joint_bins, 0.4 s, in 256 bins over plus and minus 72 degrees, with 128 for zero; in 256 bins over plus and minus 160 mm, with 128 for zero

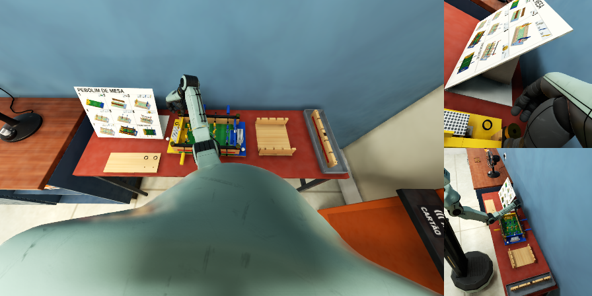R joints -25 39 70 27 -83 -46, 660 382 111, 0 0 -100, 29 96 0, 39, tips 19 27 149, 31 85 150, 8 86 149, -13 48 79. Torso joints 666. Base. Head 10 62. Camera 93 11 807, 46 8 -88, 17 -99 0

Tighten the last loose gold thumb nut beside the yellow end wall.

126 128 129 127 128 130 67 128 129 128 128 128 128 128 128 129 128 128 128 128 128 128 128 128 128
